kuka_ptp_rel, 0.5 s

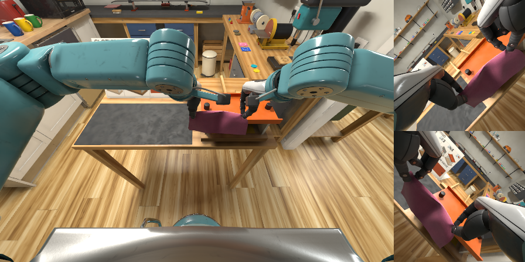R joints 91 48 -73 134 60 -93 74, 434 -149 221, 0 1 -100, 99 13 1, 0, tips 15 39 123, 17 53 124, 7 45 62. L joints 99 19 -82 120 60 -98 89, 432 12 224, -1 1 -100, -99 12 1, 0, tips 16 -38 124, 18 -53 124, 7 -45 63. Torso joints 310. Base. Head 0 53. Camera 142 0 517, 60 0 -80, 0 -100 0

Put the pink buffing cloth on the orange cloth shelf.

R: PTP_REL {A1 -1.72, A2 17.90, A3 4.98, A4 0.13, A5 6.81, A6 8.63, A7 -14.72}
L: PTP_REL {A1 1.63, A2 -16.33, A3 -0.09, A4 -15.91, A5 -0.58, A6 -0.60, A7 0.21}
SET_torso({t1 -0.9})
